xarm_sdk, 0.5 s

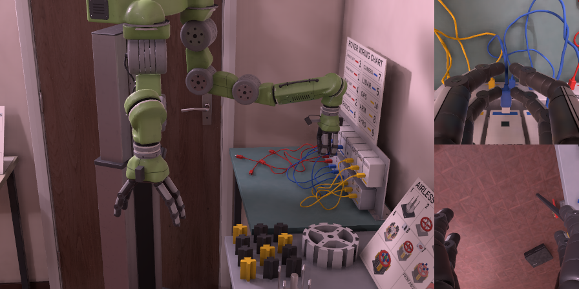R 297 -618 297, 0 0 -100, 100 7 0, 126, tips 18 -74 147, 18 74 147, -18 74 147, -18 -74 147. L 558 262 158, -3 1 -100, -43 90 2, 4, tips 19 10 146, 18 -10 147, -18 -13 147, -18 13 147. Base. Camera 847 -1629 918, -33 87 -37, 93 36 1
right.set_servo_cartesian([297.0, -617.7, 296.9, -179.9, -0.1, 94.0])
right.set_gripper_position(850)
right.move_thumb(18.4, -73.8, 146.7)
right.move_index(18.4, 73.7, 146.7)
right.move_middle(-18.4, 73.7, 146.7)
right.move_ring(-18.4, -73.7, 146.7)
left.set_servo_cartesian([557.5, 262.2, 158.3, 178.9, -1.2, -154.5])
left.set_gripper_position(27)
left.move_thumb(18.6, 10.2, 146.3)
left.move_index(18.4, -9.8, 146.6)
left.move_middle(-18.4, -12.6, 146.9)
left.move_ring(-18.4, 12.6, 146.9)
base.move(0.0, 0.0, 0.0)

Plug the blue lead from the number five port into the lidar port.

right.set_servo_cartesian([296.5, -617.7, 296.9, -180.0, -0.1, 94.0])
left.set_servo_cartesian([563.8, 265.0, 157.7, 178.9, -0.9, -154.4])
left.set_gripper_position(29)
left.move_thumb(18.6, 10.4, 146.3)
left.move_index(18.4, -10.0, 146.7)
left.move_middle(-18.4, 23.3, 124.2)
left.move_ring(-18.4, -23.2, 124.2)
base.move(-0.1, -0.1, 0.0)
